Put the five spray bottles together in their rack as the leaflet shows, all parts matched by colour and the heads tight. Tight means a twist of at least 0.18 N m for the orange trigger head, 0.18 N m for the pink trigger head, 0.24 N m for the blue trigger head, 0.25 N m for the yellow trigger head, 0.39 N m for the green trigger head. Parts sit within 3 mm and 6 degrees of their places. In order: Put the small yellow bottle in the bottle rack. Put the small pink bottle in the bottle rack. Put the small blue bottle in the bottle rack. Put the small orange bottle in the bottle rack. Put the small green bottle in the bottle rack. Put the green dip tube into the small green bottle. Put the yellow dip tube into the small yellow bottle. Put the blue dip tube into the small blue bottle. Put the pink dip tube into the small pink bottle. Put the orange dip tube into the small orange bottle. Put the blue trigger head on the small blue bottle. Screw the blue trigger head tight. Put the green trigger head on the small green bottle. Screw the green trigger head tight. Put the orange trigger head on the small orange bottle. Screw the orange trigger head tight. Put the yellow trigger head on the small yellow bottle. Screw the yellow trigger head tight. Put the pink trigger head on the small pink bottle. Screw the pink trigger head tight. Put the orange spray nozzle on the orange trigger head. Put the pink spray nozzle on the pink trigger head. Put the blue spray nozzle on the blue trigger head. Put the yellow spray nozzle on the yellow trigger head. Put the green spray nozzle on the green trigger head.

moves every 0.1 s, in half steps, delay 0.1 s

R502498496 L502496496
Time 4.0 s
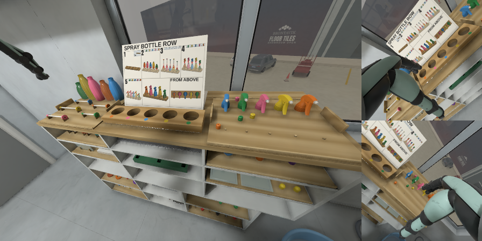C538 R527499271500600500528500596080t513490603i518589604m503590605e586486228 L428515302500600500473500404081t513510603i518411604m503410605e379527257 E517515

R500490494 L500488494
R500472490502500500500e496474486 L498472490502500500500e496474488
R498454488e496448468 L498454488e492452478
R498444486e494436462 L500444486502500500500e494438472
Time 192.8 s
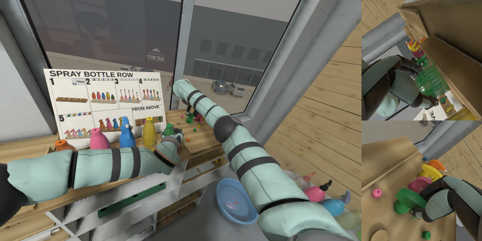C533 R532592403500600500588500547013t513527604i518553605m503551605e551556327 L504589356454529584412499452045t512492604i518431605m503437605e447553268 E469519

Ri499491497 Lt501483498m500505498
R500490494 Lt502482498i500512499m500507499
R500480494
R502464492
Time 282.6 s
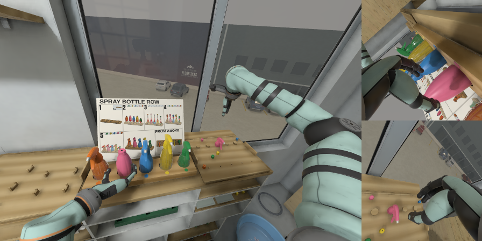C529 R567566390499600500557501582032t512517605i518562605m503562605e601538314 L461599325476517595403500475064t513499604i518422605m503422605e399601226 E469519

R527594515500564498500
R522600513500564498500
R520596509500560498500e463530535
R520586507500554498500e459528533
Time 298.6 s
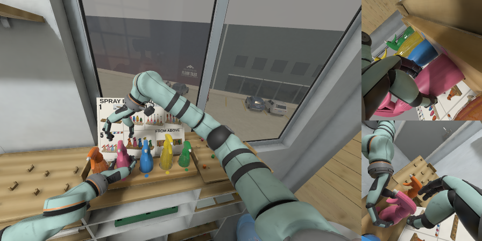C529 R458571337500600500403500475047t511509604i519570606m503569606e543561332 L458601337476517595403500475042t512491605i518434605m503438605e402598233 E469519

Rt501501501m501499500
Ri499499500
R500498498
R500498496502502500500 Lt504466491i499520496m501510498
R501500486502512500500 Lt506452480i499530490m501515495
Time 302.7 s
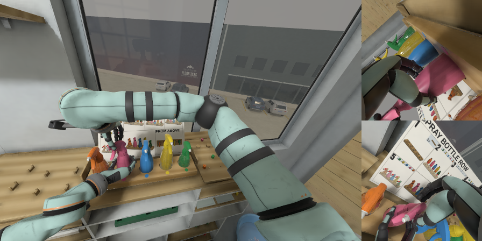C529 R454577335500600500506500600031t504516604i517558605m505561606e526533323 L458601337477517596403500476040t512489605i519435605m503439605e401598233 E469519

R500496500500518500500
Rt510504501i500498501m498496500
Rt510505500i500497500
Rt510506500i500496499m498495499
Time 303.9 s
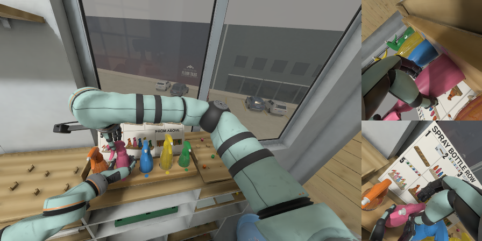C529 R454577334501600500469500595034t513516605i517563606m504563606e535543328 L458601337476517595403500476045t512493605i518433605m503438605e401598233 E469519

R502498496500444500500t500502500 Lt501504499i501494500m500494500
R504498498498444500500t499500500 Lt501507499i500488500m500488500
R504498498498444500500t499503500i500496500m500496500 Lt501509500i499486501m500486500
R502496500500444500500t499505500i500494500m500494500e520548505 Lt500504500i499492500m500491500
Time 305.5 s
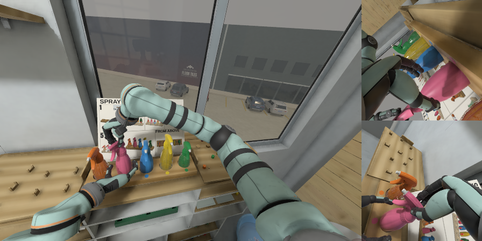C529 R455577334500600501403500523008t513527604i518548606m503548605e546562332 L460599327475518595403500475064t513499604i518422605m503422605e400601227 E469519

R506498498500456500500t501516494 L505494480
R506498498500458500500 L502496490
R506498498500460500500
R504498500500466500500
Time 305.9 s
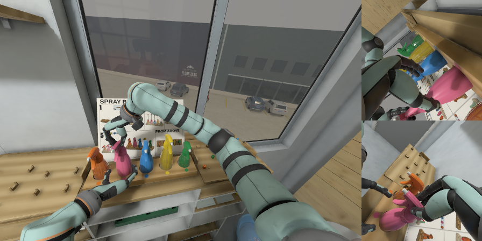C529 R456577334499600501401500490008t513527604i518547606m503548605e545565332 L461599324476517595403500475064t513499604i518422605m503422605e400602225 E469519

R504498500500476500500 L502496498
R502498498500488500500
hold
hold
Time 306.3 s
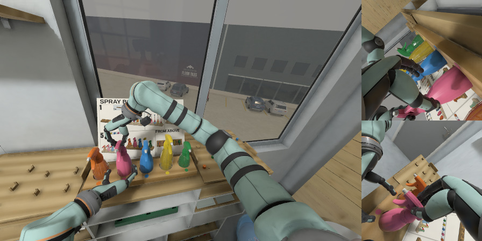C529 R457577334499600500403499474008t513527604i518547606m503548605e544565331 L461599324476517595403500475064t513499604i518422605m503422605e400602225 E469519

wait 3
L502498498
hold
hold
Rt501515495
Rt500507498i500495498m500498499
Rt500499500i500501500m500501500
hold
Rt500499500i500502500m500502500
Rt500499500i500502500m500502500
Rt500497500i500503500m500504500
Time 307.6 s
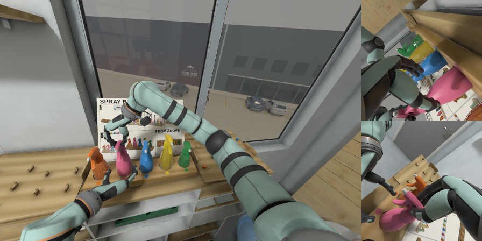C529 R457578334499600500403500475012t513525604i518550606m503549605e544565331 L461599324476517595403500475064t513499604i518422605m503422605e400602225 E469519

Rt500491500i500511500m500510500
Rt500490500i500512500m500512500
Rt500493500
Rt500499500
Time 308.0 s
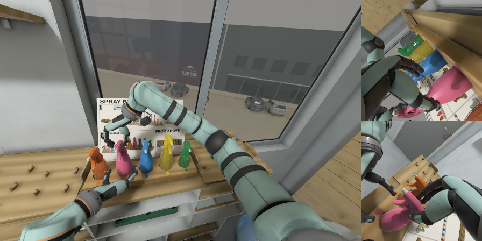C529 R457578334499600500403500475031t513516604i518560606m503560605e544565331 L462599324476517595403500475064t513499604i518422605m503422605e400602225 E469519

Rm501501500
hold
R502492498 L502486498
R502484498 L502468498
R502474496 L500442498
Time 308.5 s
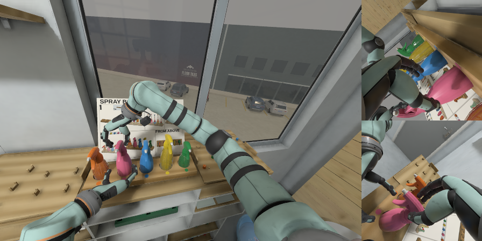C529 R457577334499600500403500475033t513517604i518563606m504562605e544565331 L462598324476517595403500475064t513499604i518422605m503422605e400601226 E469519

R502466496 L500420500
R500466498 L502420498
R500474498 L502438498
R502484498 L500464498
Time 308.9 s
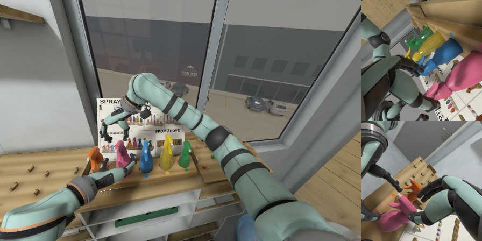C529 R457571334499600500403500475033t513517604i518563606m504562605e542560332 L462582324475517595403500475064t513499604i518422605m503422605e396589232 E469519

L500484498
L502494498
hold
hold
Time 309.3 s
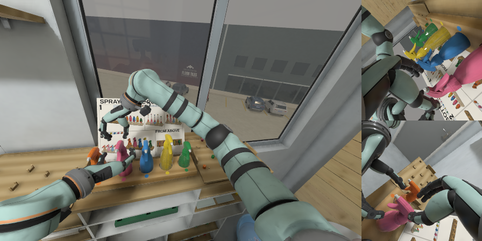C529 R457570334499600500403500475033t513517604i518563606m504562605e543560331 L462579324476517595403500475064t513499604i518422605m503422605e396588232 E469519

R500490496 L502492498
R502480496e496482494 L502480496e500480496
R502466496e502462490 L502468496e502462490
R504454494502500500500e501448486 L502456496502500502500e506450488
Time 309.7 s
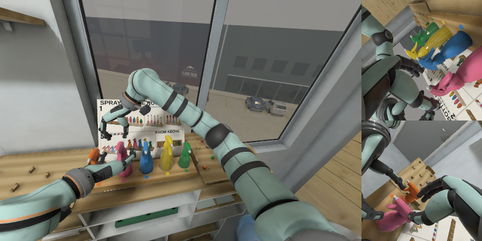C529 R456569335499600500403500475033t513517604i518563606m504562605e542558332 L461578325475517595403500475064t513499604i518422605m503422605e395587233 E469519

R504448494e499446484 L502450494e504444488
R502448496e495446484 L502448496e504442490
R500456498e495452484 L500456500e506448490
R500458500e496454486 L500458500e506448490
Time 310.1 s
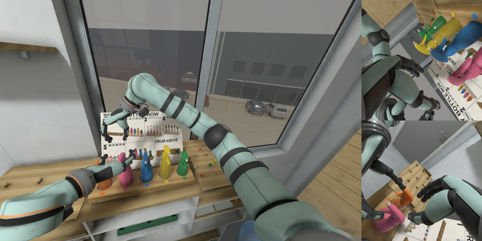C527 R453569340500600501403500474033t513517604i518563606m504562605e539558335 L458578330475516595403499475064t513499604i518422605m503422605e393587236 E469519

R500460500e498458486 L500460500e506450490
R500460498e498460486 L502460498e506452490
R502460498e496458486 L502458496e506452490
R502460498e496458486 L500458498e506452490
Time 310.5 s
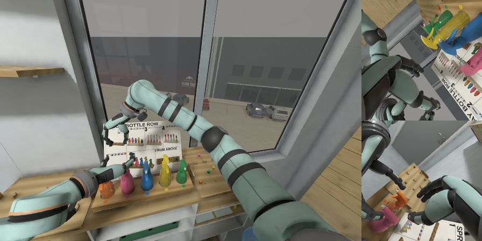C524 R449571345500600501403500474033t513517604i518563606m504562605e535557336 L454580335475516595403499475064t513499604i518422605m503422605e391585238 E469519

R500458498e496456486 L500458498e506450492
R500458498e494458488 L502458498e506450494
R500460498e494460488 L500460500e506452494
R500460500e494460488 L500462500e506452494
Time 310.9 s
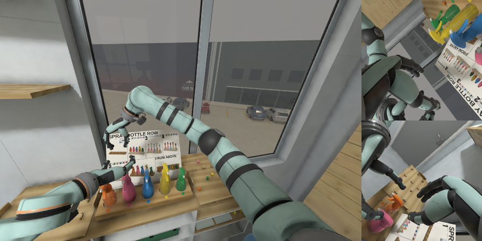C523 R446572349500600501403500474033t513517604i518563606m504562605e532558338 L451582339475516595403499474064t513499604i518422605m503422605e390584241 E469519

R502460500e494460488 L500460498e504452494
R502466498e494464490 L502464498498500498500e506456494
R500476498500500500500e496472490 L502476498e506466494
Le504482496
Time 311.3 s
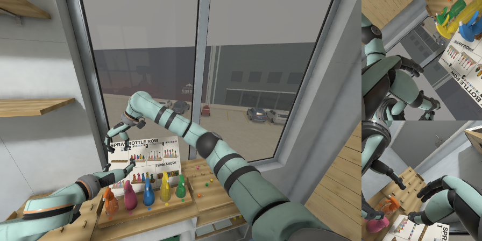C522 R444575353500600501404500474033t513517604i518563606m504562605e530559339 L449585342475517595403500474064t513499604i518422605m503422605e389585242 E469519

hold
L500498500
hold
R502494498
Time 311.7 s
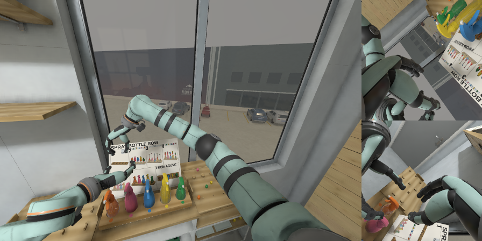C522 R444576353500600501403500474033t513517604i518563606m504562605e530560339 L449586343475518595403500474064t513499604i518422605m503422605e389585242 E469519

hold
B499494502
B496481506
B493466510
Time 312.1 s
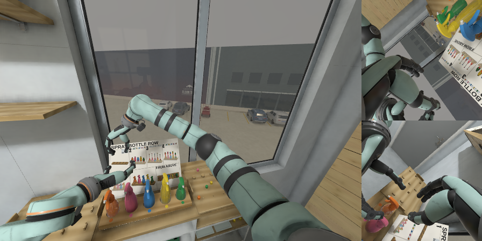C521 R445576353500600501403501474033t513517604i518563606m504562605e531560339 L450585343475517595403501474064t513499604i518422605m503422605e390585243 E469519

R520496506498500502500 B491456513
R524496506 B491454514
B492459513
B494470509
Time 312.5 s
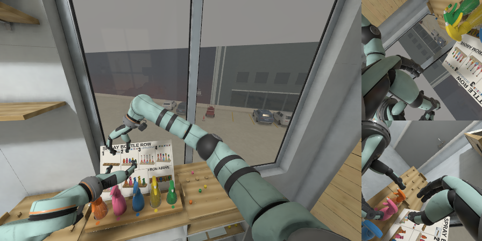C522 R444576353499600500404499474033t513517604i518563606m504562605e527560338 L449585343475518595403499474064t513499604i518422605m503422605e386585241 E469519

B497486504
hold
hold
hold
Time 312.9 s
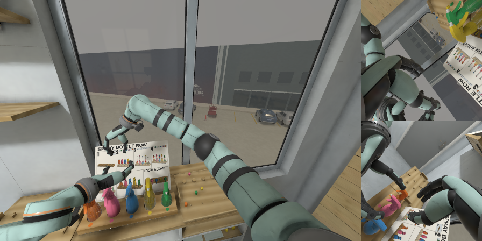C521 R443576353500600500404500474033t513517604i518563606m504562605e529560339 L448586343475517595403501474064t513499604i518422605m503422605e389585242 E469519

hold
hold
hold
hold
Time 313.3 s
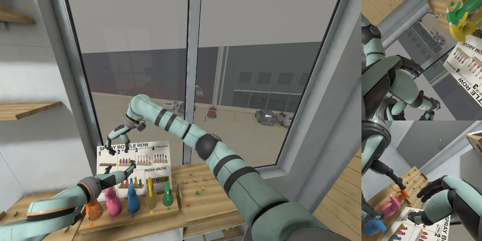C522 R444576353500600500404500474033t513517604i518563606m504562605e529560338 L449585343475517595403500474064t513499604i518422605m503422605e389585242 E469519

hold
hold
E501502
E507517
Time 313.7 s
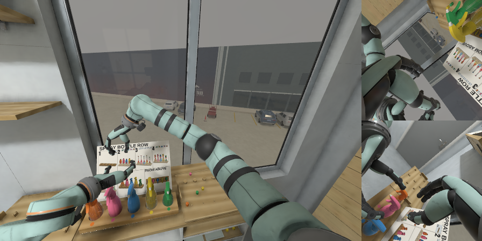C521 R444576353500600500404500474033t513517604i518563606m504562605e530560339 L449585343475517595403500474064t513499604i518422605m503422605e390585242 E469519

E517544
E527573
E533589
E531584
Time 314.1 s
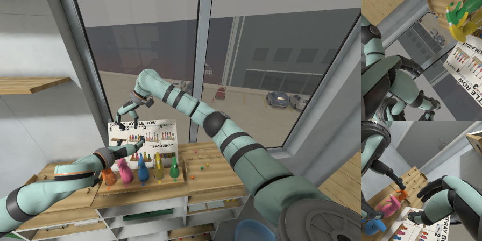C537 R456571359500600500401500483033t513517604i518563606m504562605e540555336 L460580348484517597401500484064t513499604i518422605m503422605e391580254 E474534

E522558
hold
hold
hold
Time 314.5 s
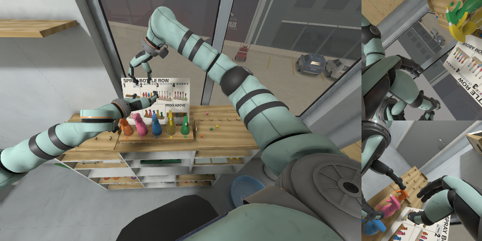C548 R466567363500600500400500491033t513517604i518563606m504562605e548551334 L469576352491517598400500491064t513499604i518422605m503422605e393576263 E478545

hold
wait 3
Rt500498500i500502500m500501500
Rt499491501i500510501m500507501
Rt500481501i501517501m501516501
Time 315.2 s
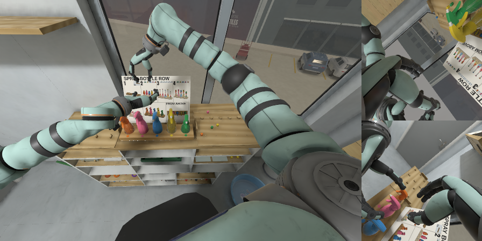C548 R466567363500600500400500491035t513516604i518564606m504563605e548551334 L469576352492517598400500491064t513499604i518422605m503422605e393576264 E479546

Rt500477499i502522498m501522500
Rt500482498i502517497m501520499
hold
hold
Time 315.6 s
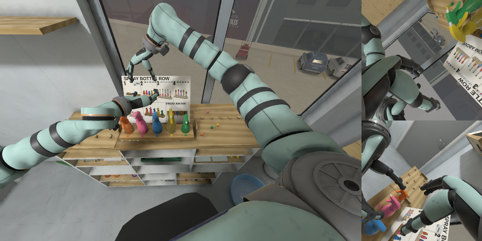C548 R466567363500600500400500491080t513492604i520588605m505587606e548551334 L469576352492517598400500491064t513499604i518422605m503422605e393576264 E479546

hold
hold
R506504500500504500500
R522526509498516496500
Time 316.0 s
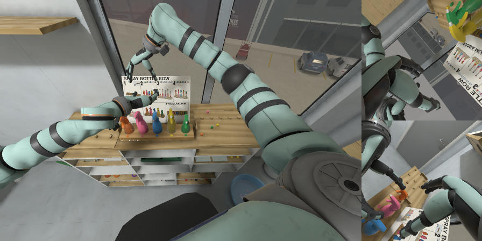C548 R467568364500600500400500492080t512490603i520589604m505589605e549551335 L469576352492517598400500491064t513499604i518422605m503422605e393576264 E479546

R549556523494532492500e536540501
R575586532490548488500e556562497
R601612535490564486500e580576488
R623628529494576486500e601582475
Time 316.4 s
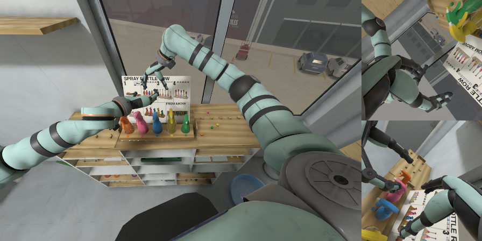C548 R482587371507599493404509528080t512490603i520589604m505589605e562564334 L469576352492518598400500492064t513499604i518422605m503422605e393576264 E479546

R638632516498582488500e613580461
R646628500502584490500e617572445
R644616482506580494500e614560433
R633594467512572498500e606542425
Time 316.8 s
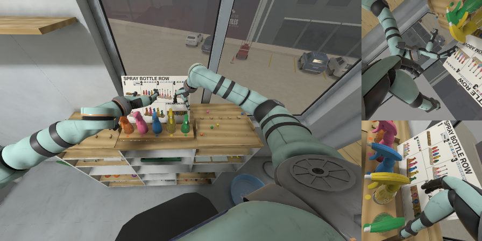C548 R514615372507599489440513579080t512490603i520589604m505589605e589579322 L469576352492518598400500492064t513499604i518422605m503422605e392576263 E479546

R615574457514562500500
R591552454514548502500
R567534456512534504500
R543518465510524504500e539496463
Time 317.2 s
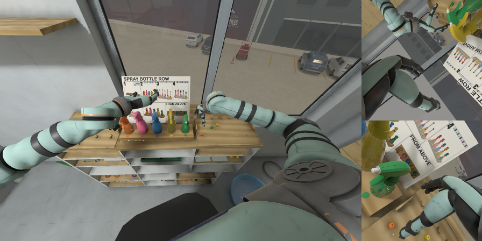C548 R535629365501600498474502597080t512490603i520589604m505589605e607583308 L469576353492517598400500492064t513499604i518422605m503422605e392576264 E479546

R523508479
R508500492500504500500
hold
hold
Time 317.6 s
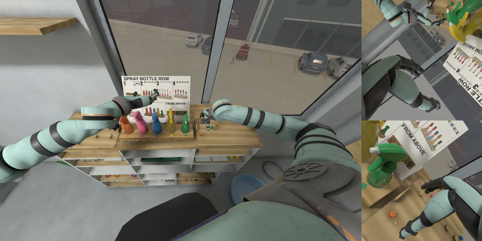C548 R538630362500600500480500598080t512490603i520589604m505589605e610582305 L469576353492518598400500491064t513499604i518422605m503422605e392576264 E479546

hold
R498496496
L492498504498496500500
L471502525494486502500e506502506
L437506550486474506500e510506508
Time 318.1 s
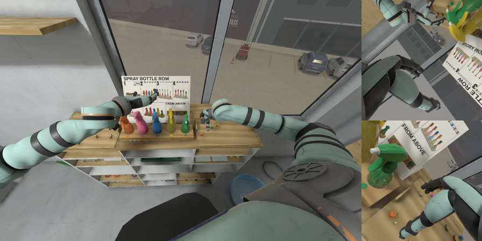C548 R538630362500600500480500598080t512490603i520589604m505589605e610582305 L468577354489519598401500489064t513499604i518422605m503422605e393576265 E479546

L406516566472464509500e516508512
L382532569458458509500e522510517
L371548553444462507500e527512519
L379564527434474502500e531514521
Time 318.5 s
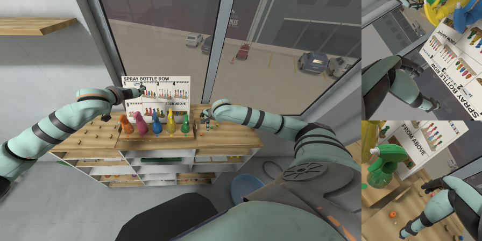C548 R538630362500600500480500598080t512490603i520589604m505589605e610582305 L448582366466536587406490467064t513499604i518422605m503422605e396577267 E479546

L402572499428490494500e533514521
L433572474428508484500e535512521
L463562459437524474500e533510519
L487548454451532467500e528506517
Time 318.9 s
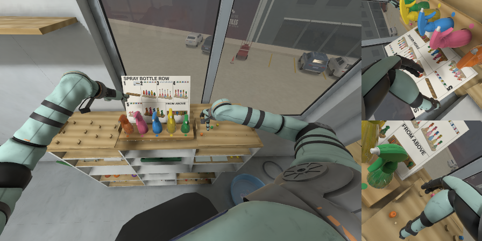C548 R538630362500600499480500598080t512490603i520589604m505589605e610582305 L426599366464576554408478469064t513499604i518422605m503422605e402580271 E479546

L501534458465534467500e524506515
L507520468479528473500e520504513
L505510480490518482500
L502502490496508492500
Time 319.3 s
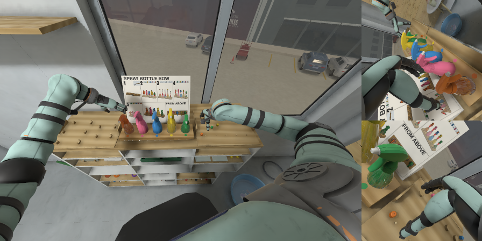C548 R538630362500600499480500598080t512490603i520589604m505589605e610582305 L427608357497594535400498498064t513499604i518422605m503422605e407582274 E479546

L500498494
hold
L500496496500500500500
hold
hold
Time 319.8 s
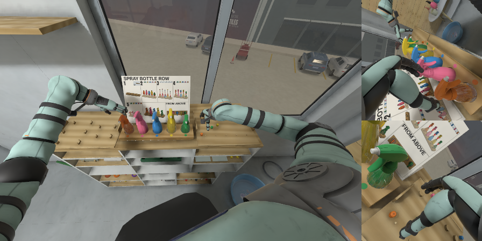C548 R538630362500600499480500598080t512490603i520589604m505589605e610582305 L427609356500594534400500500064t513499604i518422605m503422605e407582274 E479546

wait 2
R500514498t500510501i500491501m500495500 L498502498t500494500i500506500m500506500
R500536498t500515501i500486501m500489500 L498506500t500488500i500512500m500511500
R500558496t500514501i500486501m500489500 L498508500t500488500i500512500m500512500
R498572496502500500500t500512500i500488500m501489500 L500506500t500499500i500501500m500502500
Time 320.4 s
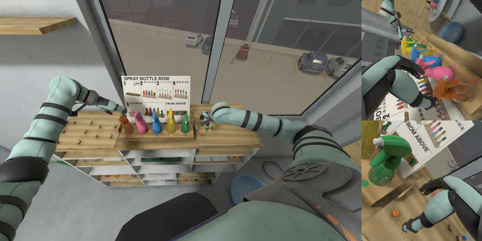C548 R538636362500600499480501598066t513501605i520578605m505582605e610584305 L427610357500594534400500500049t513491604i518431605m503430605e408582274 E479546

R500562498t500512500i500488500m501488500 L500502498t501490499i500506499m500503499
R500544496t500512500i500489500m500488500 Lt500499500i500503500m500502500
R500520496t500504500i500495500m500488500 Lt500496500i500505500m500505500
Rt500503500i500495500m500495500 Lt500499500
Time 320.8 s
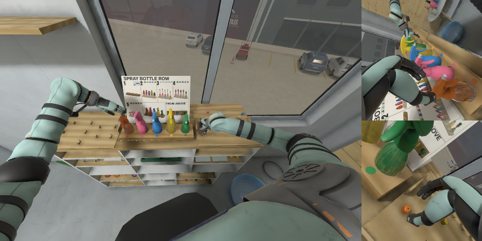C548 R538648362500600500480500598039t512515605i520564606m505568606e607592302 L427611357500594534400500500037t513485604i518436605m503434605e408582274 E479546

Rt500503500m500494500 Lt501485497i500509498m500504499
Rt500504500 Lt500499500i500501500m500501500
R498498498t501509498i499495499m500494498
R498504498t500501500i500499500m500499500 Lt499506501i500496501
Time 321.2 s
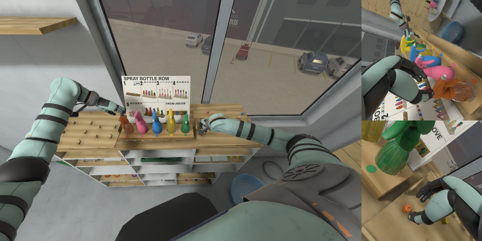C548 R538649362500600500480500598028t513519604i520560605m505560605e607593301 L427611357500594534400500500030t513481604i518440605m503438605e408582274 E479546

R498512498500500498500t500501500i500498500m500499500
R498520496t500500501
R496524496t500500501
R498522498t500501500m500499500
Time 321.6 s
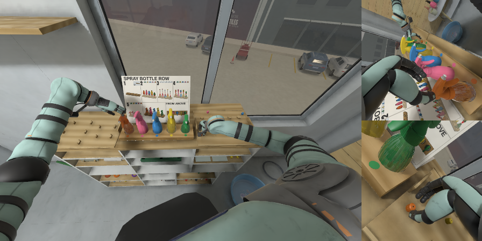C548 R538654362501600500480500598025t513520605i520558605m505559605e606595301 L427611357500594534400500500033t513484604i518438605m503437605e408582274 E479546

R500514498
R500506498
hold
Rt500499500
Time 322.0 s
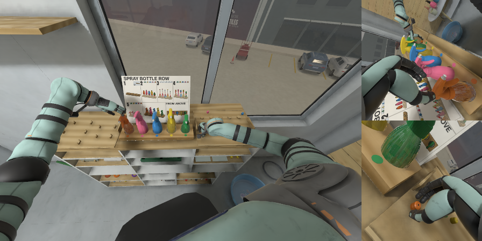C548 R538656362501600500480500598024t513521605i520558605m505558605e605596300 L427611357500594534400500500033t513484604i518438605m503437605e408582274 E479546

Rt500502500i500498500m500499500
Rt500505500i500495500m500495500
Ri500495500
Rt500505500i500495500m500495500
Rt500505500i500495500m500495500
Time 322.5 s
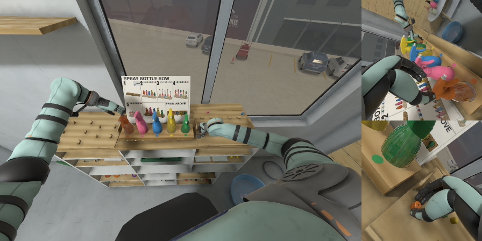C548 R538656362501600500480500598014t513526605i520553605m505553605e605597300 L427611357500594534400500500033t513484604i518438605m503437605e408582274 E479546

Rt500505500i500495500m500495500
Rt499500500m500495500
Rt500505498i499498499m500498499
Rt501511496i499496498m500497498
